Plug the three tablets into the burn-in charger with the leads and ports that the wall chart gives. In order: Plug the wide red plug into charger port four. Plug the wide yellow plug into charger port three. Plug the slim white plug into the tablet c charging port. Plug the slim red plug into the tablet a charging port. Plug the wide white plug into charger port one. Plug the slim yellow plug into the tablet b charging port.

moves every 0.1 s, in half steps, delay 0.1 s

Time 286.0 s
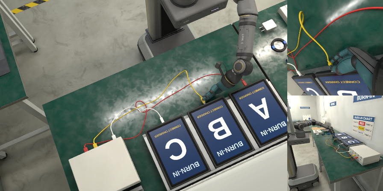C570 R552812361422513439506599514002t514533604i520548605m505547605e589753456

hold
R500498496t501519491i498490496m499490495
R502496492t502522489i497488495m499488494
R505496488t502523489
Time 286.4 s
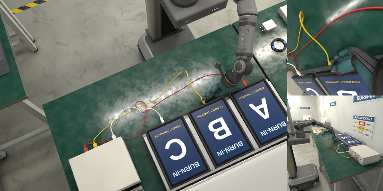C570 R552812360422513439506599514001t514534603i520548605m506547605e589753456

R507496482m498487493
R509496480t501522489
R507496480
Rt499520490i498486494
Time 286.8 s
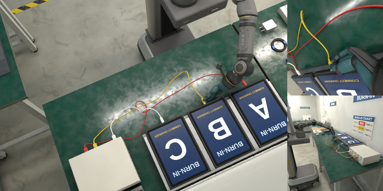C570 R553812359422514439506599514000t517536603i519550606m502545604e589754455

hold
Rt499520490m503491496
hold
R503498486
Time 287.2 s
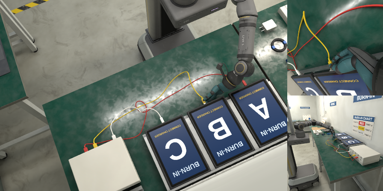C570 R553812359422514439506599514000t518536603i518549606m505546604e588754455

hold
Rm498488493
R496498492
R494498496
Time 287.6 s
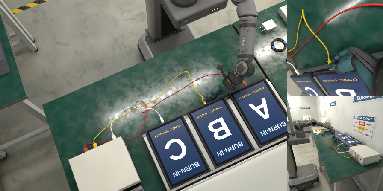C570 R553812359422514439506599515000t518536603i518550606m502545603e588754455

R496498500t499515493i499489496m502492496
Rt500505498i500496499m502498500
Rt500499500i501500500m500501501e504502504
Ri500501500m500502500
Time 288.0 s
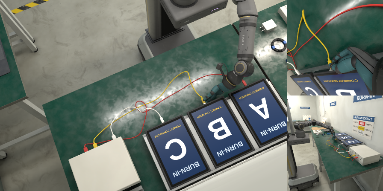C570 R553812359422513438506599514000t519535603i518551606m503546604e589754455

Rt499498500i500502500m500503500
R496500500m500502500
hold
R492502504492502504500
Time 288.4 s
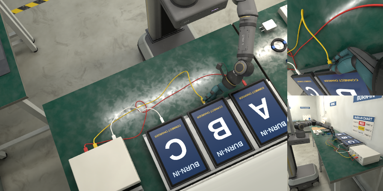C570 R553812359422513438506599514004t518533603i518553606m503548604e589754456

R488502505484502507500m500501501
R483504509477504509500i500499500
R481502509475504511500
R486502507480502507500
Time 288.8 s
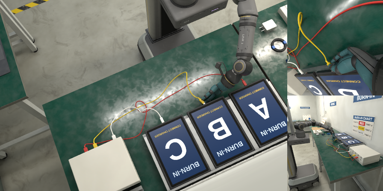C570 R551812360421505439502600505005t518533603i518552606m503549605e591757459

hold
hold
Rt495497501i502495499m502499500
Rt495500501i502493499m502497500
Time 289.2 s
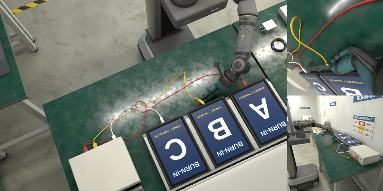C570 R550812361421500439501600499004t517533603i518551606m503549605e592759461

hold
Rt498502501i500495500m501496501
Rt499503500i500496500m501501500
Rt499503500
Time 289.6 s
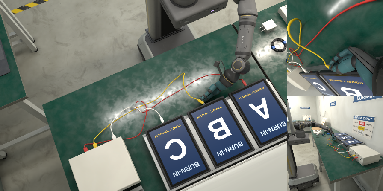C570 R550812361421500439501600499000t513533604i520544606m505546606e592759461

Rt500503499m500497499
Rt501512495i498494497m499491497
Rt503521490i497489495m499487495
Rt503524488i496488494m499487493
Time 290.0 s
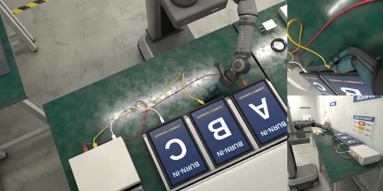C570 R550812361421500439501600499000t512536604i520541605m505545605e592759461

hold
Ri496492496
Ri496495497
Rt503510494i497496498m501494497
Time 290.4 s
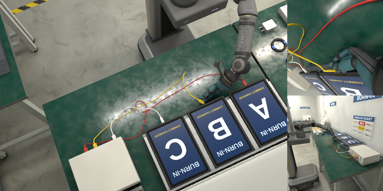C570 R550812361421500439501600499000t512547599i518538603m503538601e592759461

Rt503510494i498493497m501496498
Rt504511493i499492496
hold
Rt504512493
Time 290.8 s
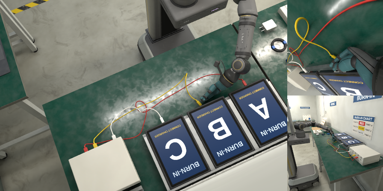C570 R550812361421500439501600499000t510546600i516536602m504533598e592759461

hold
hold
R500502500494510502500
R504504498484520501500
R506504494480524501500
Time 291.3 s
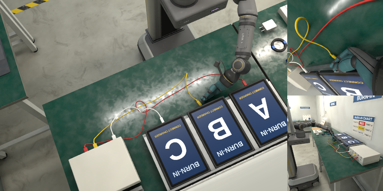C570 R550812361419498442500600497000t510545600i516536602m504533598e592761460

R509502488484518501500
R509498484
R509496482
R507496482
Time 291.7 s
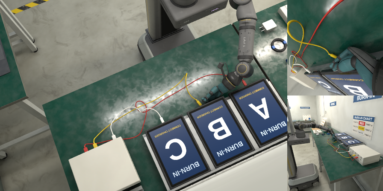C570 R551812359414494449499599490000t510545600i516536602m504533598e591765458

R505498484
R503498488
hold
hold
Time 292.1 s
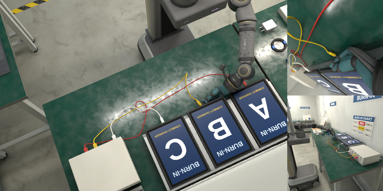C570 R552812358414494449499599490000t510545600i516536602m504533598e590766456

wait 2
R493496512t506515491i500493496m500499500e509498515
R487492527t506516490i500492496e518490529
R480476543t504505496i501499499m501506503e528476546
R477458549t501483504i503519504m501522507e529464552
